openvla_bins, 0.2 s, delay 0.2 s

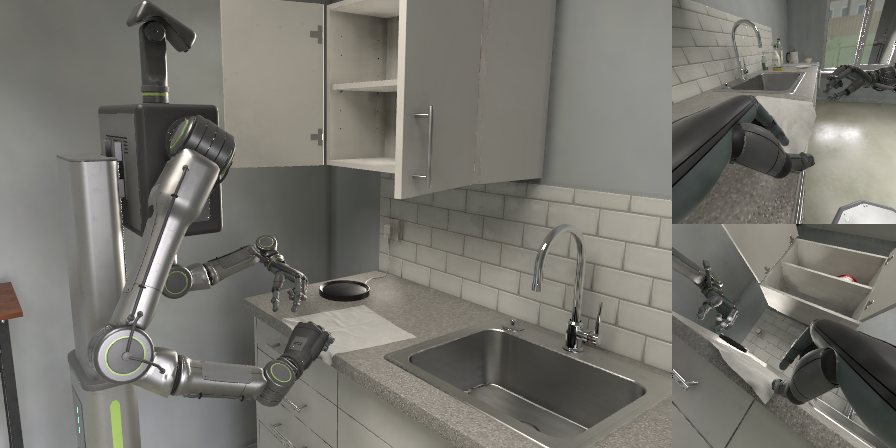R -51 317 1380, 35 37 86, 22 -93 31, 7, tips 18 38 148, 18 74 149, 7 52 88, -12 48 78, -25 47 71. L -146 258 1654, -2 91 -41, -90 17 41, 20, tips 45 -26 149, 18 -74 150, 8 -52 88, -12 -48 79, -26 -47 71. Camera 1530, 0 -98 -20

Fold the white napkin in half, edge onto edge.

128 128 128 128 128 128 17 128 128 128 128 128 128 128 128 128 128 128 128 128 128 128 132 126 129 129 128 120 43 128 128 128 128 128 128 128 128 128 128 128 128 128 128 128
